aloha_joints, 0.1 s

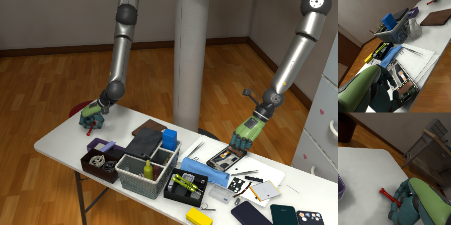R joints 26 -1 -28 32 -32 -64 112, 524 -237 -4, 2 -5 -100, 34 -94 6, 0, tips 18 35 106, 19 55 107, 6 44 69, -10 40 61, -21 40 55. L joints 37 53 -97 67 21 6 48, 435 365 39, 0 -3 -100, -86 52 -1, 4, tips 18 -33 107, 18 -61 108, 6 -43 74, -10 -40 66, -21 -39 60. Camera 1317 447 811, -75 -31 -59, -39 92 1
[0.652, 0.933, -1.687, 1.171, 0.366, 0.111, 0.831, 0.04, 0.018, -0.033, 0.107, 0.018, -0.061, 0.108, 0.006, -0.043, 0.074, -0.010, -0.040, 0.066, -0.021, -0.039, 0.060, 0.454, -0.012, -0.489, 0.558, -0.563, -1.117, 1.955, 0.00, 0.018, 0.035, 0.106, 0.019, 0.055, 0.107, 0.006, 0.044, 0.069, -0.010, 0.040, 0.061, -0.021, 0.040, 0.055]

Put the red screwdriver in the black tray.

[0.652, 0.933, -1.687, 1.171, 0.366, 0.111, 0.831, 0.04, 0.018, -0.034, 0.106, 0.018, -0.060, 0.108, 0.006, -0.043, 0.074, -0.010, -0.040, 0.066, -0.021, -0.039, 0.059, 0.454, -0.012, -0.489, 0.557, -0.563, -1.116, 1.956, 0.00, 0.019, 0.040, 0.103, 0.020, 0.049, 0.104, 0.006, 0.044, 0.066, -0.010, 0.040, 0.059, -0.021, 0.039, 0.053]
